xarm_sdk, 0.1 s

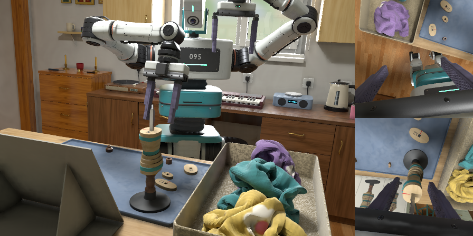R 545 -152 259, 28 -14 -95, 45 90 0, 69. L 280 120 455, 0 0 -100, 0 -100 0, 128. Base. Camera 1514 -179 514, -96 8 -25, 7 100 4
right.set_servo_cartesian([544.8, -151.7, 259.0, -179.9, 18.2, 153.6])
right.set_gripper_position(457)
left.set_servo_cartesian([280.3, 120.0, 454.5, 179.9, 0.1, 0.0])
left.set_gripper_position(850)
base.move(0.0, 0.0, 0.0)

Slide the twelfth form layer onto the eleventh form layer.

right.set_servo_cartesian([541.4, -150.0, 259.6, -179.8, 18.0, 153.6])
left.set_servo_cartesian([280.5, 120.0, 454.5, 179.9, 0.1, 0.0])
base.move(-0.1, 0.0, 0.0)
